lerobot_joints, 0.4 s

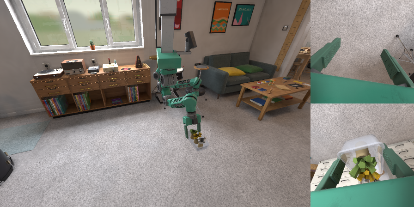R joints 72 -45 92 76 46 -128 46, 136 -665 254, 11 -34 -94, 96 29 0, 84. L joints -37 -35 82 65 58 -145 95, 329 -15 149, 0 0 -100, 0 100 0, 104. Torso joints 63. Base. Camera -118 -1320 899, 0 86 -51, 100 -1 -2
{"right_j1.pos": 72.4, "right_j2.pos": -45.3, "right_j3.pos": 92.0, "right_j4.pos": 76.2, "right_j5.pos": 45.6, "right_j6.pos": -127.8, "right_j7.pos": 46.2, "right_grip.pos": 80, "left_j1.pos": -37.4, "left_j2.pos": -35.2, "left_j3.pos": 81.8, "left_j4.pos": 64.8, "left_j5.pos": 57.8, "left_j6.pos": -145.0, "left_j7.pos": 95.2, "left_grip.pos": 100, "t1.pos": 62.7, "forward.pos": 0.0, "left.pos": 0.0, "turn_left.pos": 0.0}

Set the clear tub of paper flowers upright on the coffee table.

{"right_j1.pos": 72.3, "right_j2.pos": -45.2, "right_j3.pos": 92.0, "right_j4.pos": 76.1, "right_j5.pos": 45.6, "right_j6.pos": -127.7, "right_j7.pos": 46.3, "right_grip.pos": 75, "left_j1.pos": -37.3, "left_j2.pos": -34.8, "left_j3.pos": 81.7, "left_j4.pos": 64.5, "left_j5.pos": 57.8, "left_j6.pos": -145.1, "left_j7.pos": 95.2, "left_grip.pos": 100, "t1.pos": 62.7, "forward.pos": 75.6, "left.pos": -27.5, "turn_left.pos": 5.4}
